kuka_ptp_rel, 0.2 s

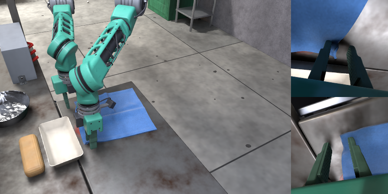R joints -31 35 9 47 144 110 131, 520 81 933, 0 0 -100, -71 71 0, 34. L joints 0 48 14 16 155 86 110, 673 234 935, 11 0 -99, 70 70 8, 32. Torso joints 450. Base. Camera 1133 538 1561, -75 -21 -62, -29 96 3

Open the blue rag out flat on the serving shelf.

R: PTP_REL {A1 0.00, A2 -0.12, A3 0.07, A4 0.12, A5 -0.05, A6 0.11, A7 -0.06}
R: GRIP(40.4)
L: PTP_REL {A1 0.02, A2 -0.35, A3 0.37, A4 0.09, A5 -0.06, A6 0.16, A7 -0.08}
L: GRIP(40.3)
